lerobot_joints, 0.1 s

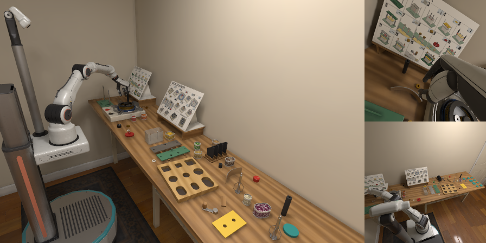R joints -48 49 55 -45 57 53, 669 575 129, 0 16 -99, 100 -4 0, 14, tips 21 41 177, 22 90 178, 9 62 105, -14 57 94, -30 55 85. Torso joints 530. Base. Camera -1 -1356 748, 54 73 -41, 82 -57 5
{"j1.pos": -47.5, "j2.pos": 49.1, "j3.pos": 55.1, "j4.pos": -45.4, "j5.pos": 56.6, "j6.pos": 52.8, "grip.pos": 10, "thumb_x.pos": 21.0, "thumb_y.pos": 41.4, "thumb_z.pos": 177.0, "index_x.pos": 21.8, "index_y.pos": 90.4, "index_z.pos": 178.2, "middle_x.pos": 9.2, "middle_y.pos": 62.4, "middle_z.pos": 105.3, "ring_x.pos": -14.0, "ring_y.pos": 56.8, "ring_z.pos": 93.8, "little_x.pos": -30.1, "little_y.pos": 55.3, "little_z.pos": 84.5, "t1.pos": 530.0, "forward.pos": 0.0, "left.pos": 0.0, "turn_left.pos": 0.0}

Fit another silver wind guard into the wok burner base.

{"j1.pos": -47.6, "j2.pos": 50.5, "j3.pos": 58.0, "j4.pos": -45.8, "j5.pos": 51.3, "j6.pos": 57.9, "grip.pos": 10, "thumb_x.pos": 21.2, "thumb_y.pos": 41.9, "thumb_z.pos": 177.2, "index_x.pos": 21.1, "index_y.pos": 91.5, "index_z.pos": 178.3, "middle_x.pos": 8.9, "middle_y.pos": 61.4, "middle_z.pos": 104.3, "ring_x.pos": -14.1, "ring_y.pos": 56.7, "ring_z.pos": 93.9, "little_x.pos": -30.0, "little_y.pos": 55.3, "little_z.pos": 84.0, "t1.pos": 530.1, "forward.pos": 0.0, "left.pos": 0.1, "turn_left.pos": 0.0}
